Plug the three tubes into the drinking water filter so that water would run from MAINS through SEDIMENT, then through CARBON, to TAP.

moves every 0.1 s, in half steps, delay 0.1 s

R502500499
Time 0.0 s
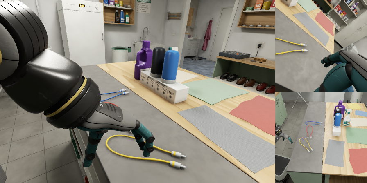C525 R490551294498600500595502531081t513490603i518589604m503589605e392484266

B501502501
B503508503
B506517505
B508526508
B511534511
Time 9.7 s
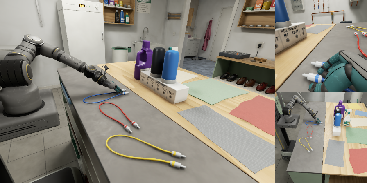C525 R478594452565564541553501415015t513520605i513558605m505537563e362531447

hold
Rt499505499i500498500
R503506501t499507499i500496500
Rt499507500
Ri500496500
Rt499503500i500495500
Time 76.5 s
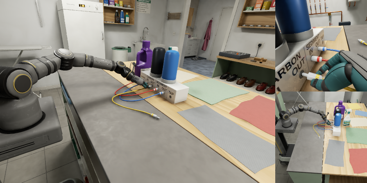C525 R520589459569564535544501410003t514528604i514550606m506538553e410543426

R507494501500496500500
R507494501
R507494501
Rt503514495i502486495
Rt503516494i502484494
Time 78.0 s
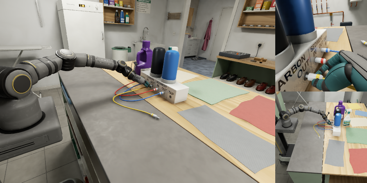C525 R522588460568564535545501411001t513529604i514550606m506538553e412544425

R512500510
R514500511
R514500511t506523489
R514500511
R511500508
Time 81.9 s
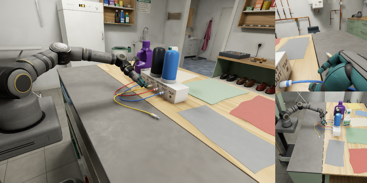C525 R514577432577564500499501400015t513520604i513559605m505537562e407536425

R495510420500546500500
R496514419500546500500
R496518419501546502500
R497522420501546502500
R496524421501546502500
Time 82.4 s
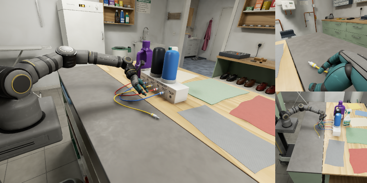C525 R513579414572564474465501406016t513520604i513559605m505537562e414539424

R497526423500544500500
R497524428500542500500
R498522438500534500500e543510478
R499516454500526500500
R499508471500516500500
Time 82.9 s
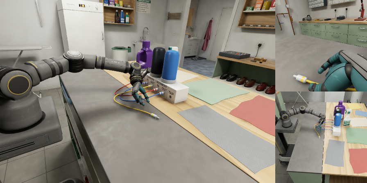C525 R512584398561564454439501421016t513520604i513559605m505537562e424543419

R500502487
hold
hold
R515510486
R530520476
R542528467501500502500e542510467
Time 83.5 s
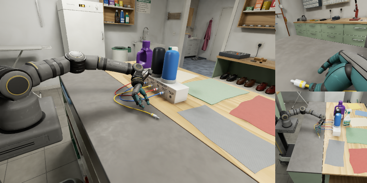C525 R512585395559564451435501424016t513520604i513559605m505537562e427544418

R540528468e545506466
R532524475e538504469
R524522481e526506476
R516522487e521504480
R512522489e518502482
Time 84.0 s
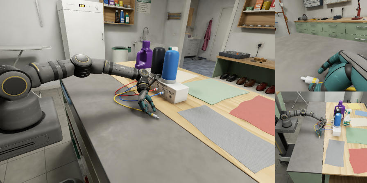C525 R519591389558565451435501424016t513520604i513559605m505537562e436546411

R507516492
R504510495
hold
R500502500t499501500
Rt500507499i501494499m500500499
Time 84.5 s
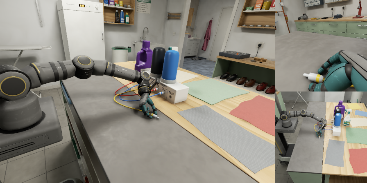C525 R521594388558564451435501424015t514520604i513559605m505537562e438547409

Rt501515497i502486497m500500497
Rt501523493i503478493
Rt501521492i503480493m500500497
Rt500512496i501489496m500500497
Rt499505499i499495499
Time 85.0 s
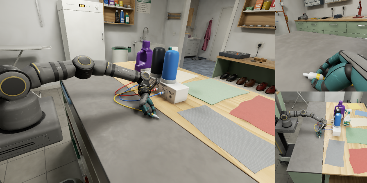C525 R521595388558565451435501424001t514530603i516551604m505537559e438547409

Rt500504499m500500497
hold
Rt500507498i501492498m500500498
R500494500m500500498
R500482500
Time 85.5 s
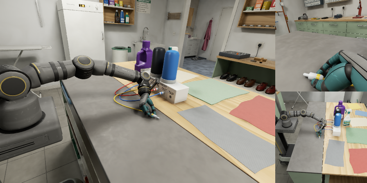C525 R521594388558565451435501424002t514529603i513551604m505537555e438547409

R502470499
R501464497t500508498i501492497m500501499
R501470497
hold
R500492500
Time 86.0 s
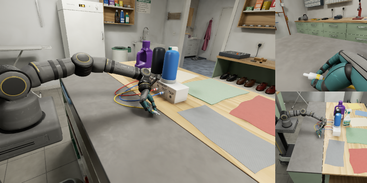C525 R521589388558565451435501424003t514529604i513551604m505538553e437544409

hold
hold
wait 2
R501492502500490500500
R503484505500482500500
R503474510500470500500
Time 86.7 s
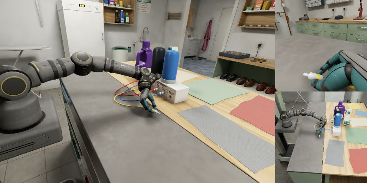C525 R521588388560565452437501422003t514529604i513551604m505538553e437543410

R504470512500462500500
R504470516500456500500e439444531
R505470518500454500500m500500499e443446525
R507476523500454500500e447452518
R509480527499454498500e452462516
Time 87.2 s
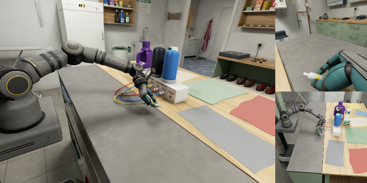C525 R522582392571565472462501407003t514529604i513551604m505538553e426533417

R511488530499454498500e455472514
R513494534500454500500e458486515
R514498536500454500500e463490512
R516500539500454500500e471488508
R517502541499452498500e477484503
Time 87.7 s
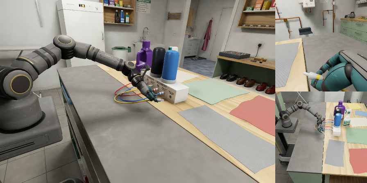C525 R525580400577564497496501400003t514529604i513551604m505538552e416528420

R519504542499452498500
R520508544500452500500
R521510545500454500500t501511497i502489497
R524514542500456500500t501514495i502487495
R528518537502462499500t501516494i503485494
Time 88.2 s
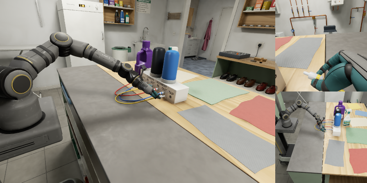C525 R529582411573564524531500405003t514529604i513551604m505538552e413525420

R534522532502468499500t501518493i503482493
R539526527502474499500t502520491i504481491
R540528522500478500500t502521491i504480491
R538526517500482500500t501522490i504479490
R526516511
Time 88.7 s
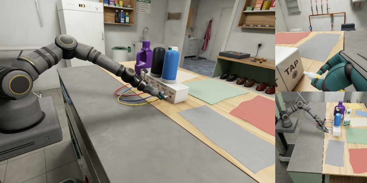C525 R537587418566564539550500414002t514530604i513550604m505538552e418527418

R512508505t501519492i504481492
R503502501t501517494i503483494
Rt500509497i502491497
hold
hold
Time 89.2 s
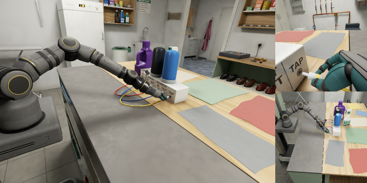C525 R539589420565564541553500415002t513529604i515551605m505538552e422529417

hold
hold
hold
hold
hold
hold
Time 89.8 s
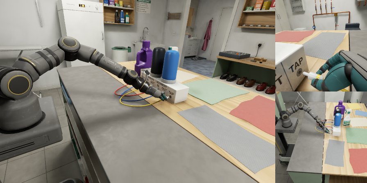C525 R539589420565564541553500415002t513529604i514551605m505538552e422529417

hold
hold
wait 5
Rt502509497
R502500499
R506500504
